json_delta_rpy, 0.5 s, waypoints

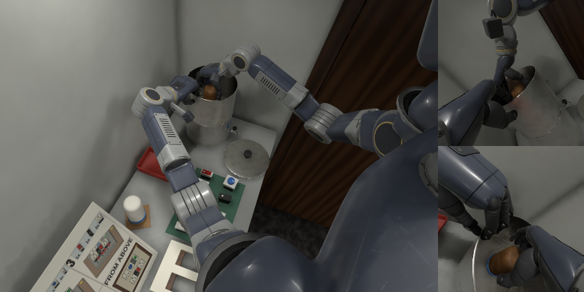R 643 -208 946, 0 0 -100, 99 16 0, 76, tips 15 2 125, 21 93 126, 4 93 125, -13 93 121, -28 94 107. L 626 -128 970, 15 -44 -88, -28 84 -47, 0, tips 14 -39 124, 20 -53 125, 4 -56 125, -13 -68 122, -27 -79 109. Base. Camera 100 284 1638, 40 -43 -81, -64 -76 9

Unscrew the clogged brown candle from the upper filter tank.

{"right": {"position": {"x": 1.2, "y": -2.2, "z": -1.5}, "rotation": {"roll": 0.0, "pitch": 0.0, "yaw": -22.8}, "grip": 0.77, "thumb": {"thumb_x": 0.0, "thumb_y": -0.2, "thumb_z": -0.4}, "index": {"index_x": -0.5, "index_y": -1.7, "index_z": -0.5}, "middle": {"middle_x": 0.0, "middle_y": -1.4, "middle_z": 0.0}, "ring": {"ring_x": 0.0, "ring_y": -0.5, "ring_z": 0.0}, "little": {"little_x": 0.0, "little_y": -0.3, "little_z": 0.2}}, "left": {"position": {"x": 0.6, "y": 0.0, "z": -0.3}, "rotation": {"roll": -0.3, "pitch": 0.4, "yaw": 0.2}, "thumb": {"thumb_x": 5.0, "thumb_y": -28.0, "thumb_z": -13.1}, "index": {"index_x": -0.1, "index_y": 13.6, "index_z": -6.0}, "middle": {"middle_x": 0.4, "middle_y": 9.8, "middle_z": -4.8}, "ring": {"ring_x": 0.2, "ring_y": 4.2, "ring_z": -1.1}, "little": {"little_x": 0.1, "little_y": 2.2, "little_z": 0.2}}, "base": {"forward": 0.1, "left": -0.1, "turn_left": 0.0}}
